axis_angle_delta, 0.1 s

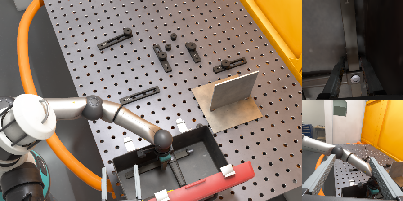R 301 -168 1313, 29 96 -7, 96 -29 1, 80. L 500 -30 908, 3 4 -100, 0 100 4, 35. Camera 206 -633 2441, 20 49 -85, 93 -37 0

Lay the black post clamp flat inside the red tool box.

right position: 0.0 0.0 0.0
left position: 0.1 0.1 0.6; rotation: 0.95 -0.30 0.01 0.2; gripper: 4.0
